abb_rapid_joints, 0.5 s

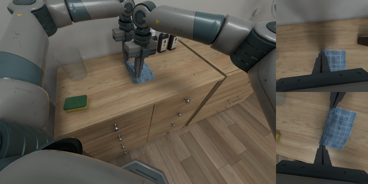R joints 97 -7 -87 79 -79 89 -143, 526 200 65, -8 8 -99, 76 -64 -11, 2. L joints 103 44 -102 87 99 -92 -88, 656 329 49, -5 5 -100, 76 -64 -7, 3. Torso joints 555. Camera 126 32 455, 59 24 -77, 38 -92 0
T_ROB_R: MoveAbsJ [97.2,-6.9,-87.5,79.4,-78.8,88.7,-143.2], vmax, fine, tool0;
T_ROB_R: g_MoveTo 1.9;
T_ROB_L: MoveAbsJ [103.0,44.3,-101.6,87.4,99.1,-91.8,-88.1], vmax, fine, tool0;
T_ROB_L: g_MoveTo 2.9;
Set_torso [554.7];

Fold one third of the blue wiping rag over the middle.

T_ROB_R: MoveAbsJ [89.6,-0.4,-82.2,77.9,-73.3,84.4,-148.3], vmax, fine, tool0;
T_ROB_R: g_MoveTo 4.4;
T_ROB_L: MoveAbsJ [102.7,35.9,-105.8,78.0,100.4,-99.7,-93.2], vmax, fine, tool0;
T_ROB_L: g_MoveTo 5.5;
Set_torso [555.5];
